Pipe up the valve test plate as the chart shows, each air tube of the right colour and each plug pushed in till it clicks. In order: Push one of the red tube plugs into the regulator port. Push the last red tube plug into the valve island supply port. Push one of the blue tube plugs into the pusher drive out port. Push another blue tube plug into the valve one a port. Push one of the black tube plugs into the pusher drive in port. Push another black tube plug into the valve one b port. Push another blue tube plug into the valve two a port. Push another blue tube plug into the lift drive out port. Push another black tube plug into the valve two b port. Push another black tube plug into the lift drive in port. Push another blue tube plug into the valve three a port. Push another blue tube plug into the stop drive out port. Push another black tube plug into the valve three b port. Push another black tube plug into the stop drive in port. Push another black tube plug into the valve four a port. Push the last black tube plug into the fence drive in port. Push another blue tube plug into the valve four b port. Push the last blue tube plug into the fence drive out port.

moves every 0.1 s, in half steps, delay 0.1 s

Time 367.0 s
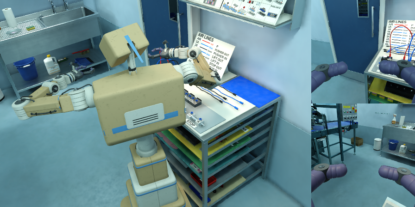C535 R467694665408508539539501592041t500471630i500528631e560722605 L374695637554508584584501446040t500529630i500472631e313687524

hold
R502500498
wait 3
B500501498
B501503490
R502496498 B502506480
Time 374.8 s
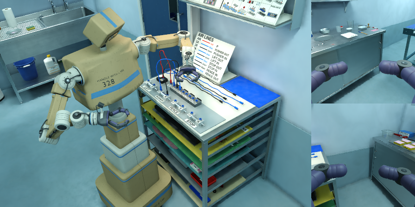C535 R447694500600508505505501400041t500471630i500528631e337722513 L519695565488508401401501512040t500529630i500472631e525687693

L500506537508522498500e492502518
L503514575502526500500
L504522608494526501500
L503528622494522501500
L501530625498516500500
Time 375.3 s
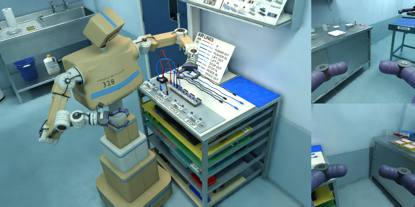C535 R447694500600508505505501400041t500471630i500528631e337722513 L519698576474511404403501526040t500529630i500472631e520684703

L503530624502516500500
L503530624507518496500
L506530626511520495500
L507528623515520493500
L509524623517520492500
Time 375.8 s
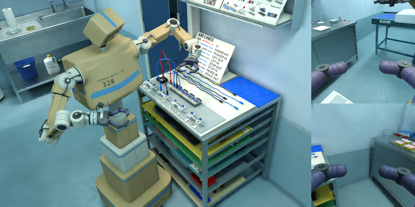C535 R447694500600508505505501400041t500471630i500528631e337722513 L520707613459514410409501542040t500529630i500472631e508672717

L509522621517518492500
L504524620516518490500
L498526617516518490500
L498524619516518488500
L498524619514518489500
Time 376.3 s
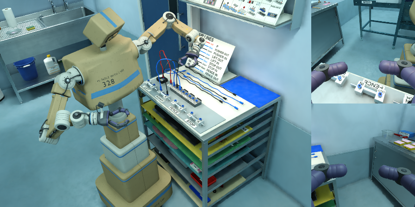C535 R447694500600508505505501400041t500471630i500528631e337722513 L522715646447531421417501555040t500529630i500472631e502661720

L498528621516518488500
L500530621516518488500
L501530623516518488500
L500528621513518487500
L500526621513520487500
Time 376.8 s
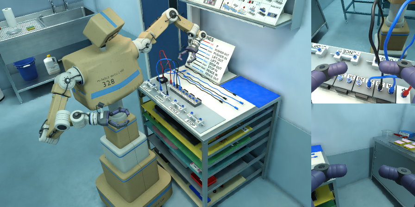C535 R447694500600508505505501400041t500471630i500528631e337722513 L523724679441546434426501567040t500529630i500472631e506653712

L500526621515520486500
L499530623515518484500
L498534621516518482500
L499540615518520480500
L498548611521520475500
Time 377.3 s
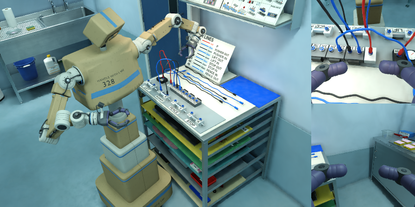C535 R447694500600508505505501400041t500471630i500528631e337722513 L524733712439561450437501578040t500529630i500472631e511661711

L499556605522518469500
L498564601525518464500
L496572593528520459500
L494580583527520455500
L494582565526518451500
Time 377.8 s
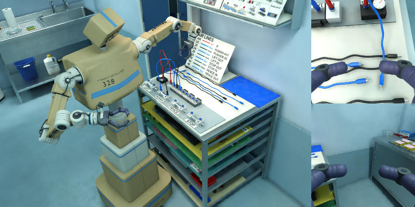C535 R447694500600508505505501400041t500471630i500528631e337722513 L525748738451582470449501586040t500529630i500472631e510667714

L496580546526514451500e508484488
L494570528522510454500
L493560514517506459500
L494544508515504468500
L495530503512502479500
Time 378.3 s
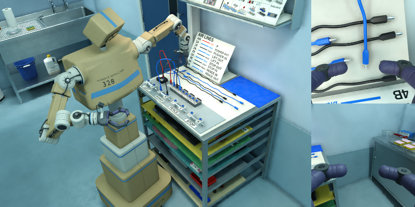C535 R447694500600508505505501400041t500471630i500528631e337722513 L526771751490599494462502592040t500529630i500472631e511665713

L496514501506500488500
hold
hold
hold
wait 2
L496498499
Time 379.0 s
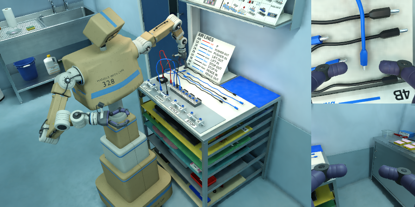C535 R447694500600508505505501400041t500471630i500528631e338722513 L526776752500600499463501593040t500529630i500472631e511665712

L495498497
hold
hold
hold
L504518507500504500500t500494500i500505499
L507536513500506498500
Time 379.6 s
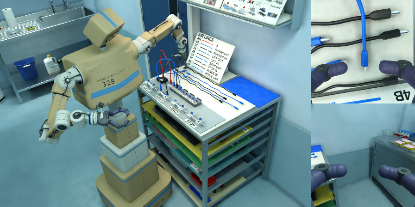C535 R447694500600508505505501400041t500471630i500528631e338722513 L526776752500600499463501593040t500529630i500472631e511664712

L505538511500504498500i500505500
L501528506t500498500i500505500
L498522500i500504500
L498518498t500498500
L498512498t500500501i500501500
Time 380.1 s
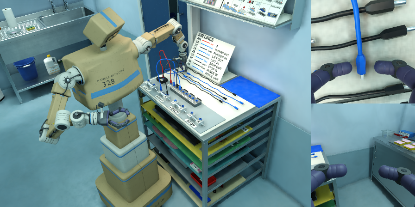C535 R447694500600508505505501400041t500471630i500528631e337722513 L527784754500600499465501594028t500523630i500478631e511674715

L498506500t500499499i500504498
Lt500498500i500501500
Lt500498499i500504498
Lt500495498i500507497
Lt500493497i500512495
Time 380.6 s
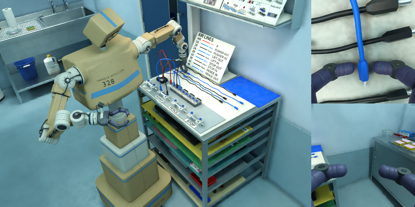C535 R447694500600508505505501400041t500471630i500528631e338722513 L527787754500600499465501594022t500520629i500482630e511676715

Lt500492497i500512495
Lt500493498i500510496
Lt500493498i500508497
Lt500492497i500508497
Li500509497
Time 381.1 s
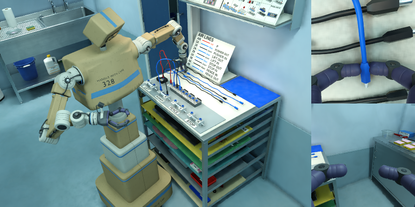C535 R447694500600508505505501400041t500471630i500528631e338722513 L527787753500600499465501594007t500515628i500491626e511676715

Lt500492496i500510496
Lt500491496i500511496
hold
Lt500490494i500514493
L498488498t500489493i500516491
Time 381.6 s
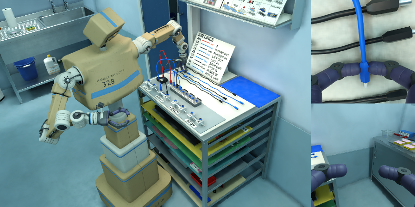C535 R447694500600508505505501400041t500471630i500528631e338722513 L527787753500600499465501594007t500513629i500490628e511676715

L496476499t500488493i500517491
L494454499
L491432498500500502500
L484406493497498507500
L475388489493496516500
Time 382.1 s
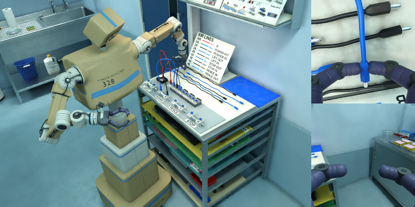C535 R447694500600508505505501400041t500471630i500528631e337722513 L527778753500600500465500594006t500513629i500491628e511667713

L469382480489494525500
L467386471485490532500e496444474
L468388458484490536500
L472390447482490539500
L475394436482490537500
